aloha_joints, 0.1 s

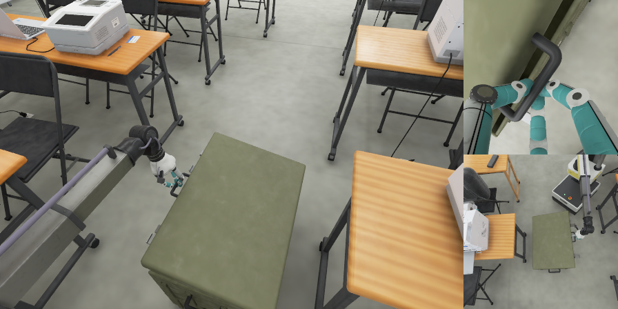R joints -40 188 192 -16 -89 -94, 723 482 539, 19 -20 -96, -68 68 -27, 3, tips 0 -17 145, 5 -2 144, -4 -2 145. Torso joints 297. Camera 690 -160 1352, 27 62 -74, 90 -43 -4
[-0.702, 0.188, 0.192, -0.276, -1.551, -1.648, 0.02, 0.000, -0.017, 0.145, 0.005, -0.002, 0.144, -0.004, -0.002, 0.145, 0.297]

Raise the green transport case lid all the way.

[-0.693, 0.188, 0.191, -0.279, -1.547, -1.655, 0.25, 0.000, 0.010, 0.128, -0.029, -0.016, 0.112, 0.029, -0.017, 0.112, 0.297]
